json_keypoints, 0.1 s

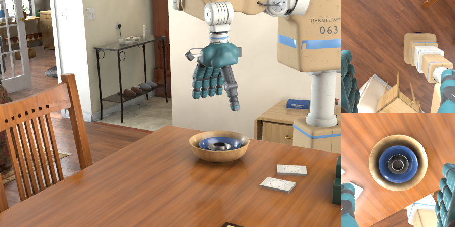R 370 -577 213, -2 2 -100, -99 -17 1, 156, tips 0 -97 180, 43 90 184, 14 90 184, -14 90 184, -43 90 184. L 283 336 434, 0 1 -100, 0 -100 -1, 156, tips 0 97 180, 43 -93 183, 14 -93 183, -14 -93 183, -43 -93 183. Camera 1868 -1067 641, -93 20 -29, 22 97 -4
{"right": {"points": [371.5, -578.9, 333.2, 456.5, -561.8, 212.1, 282.8, -592.1, 214.3], "thumb": [0.0, -96.6, 180.1], "index": [42.7, 90.4, 184.4], "middle": [14.2, 90.4, 184.4], "ring": [-14.2, 90.4, 184.4], "little": [-42.7, 90.4, 184.4]}, "left": {"points": [283.4, 335.1, 554.2, 283.2, 247.7, 433.6, 283.5, 424.1, 434.7], "thumb": [0.0, 96.6, 180.2], "index": [42.7, -93.4, 183.4], "middle": [14.2, -93.4, 183.4], "ring": [-14.2, -93.4, 183.4], "little": [-42.7, -93.4, 183.4]}}

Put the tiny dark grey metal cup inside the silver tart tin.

{"right": {"points": [370.1, -579.1, 332.8, 455.1, -562.0, 211.8, 281.5, -592.4, 213.9], "thumb": [0.0, -96.9, 179.8], "index": [42.7, 93.5, 183.3], "middle": [14.2, 93.5, 183.3], "ring": [-14.2, 93.5, 183.3], "little": [-42.7, 93.5, 183.3]}, "left": {"points": [283.4, 335.3, 554.2, 283.2, 247.9, 433.6, 283.5, 424.3, 434.8]}}
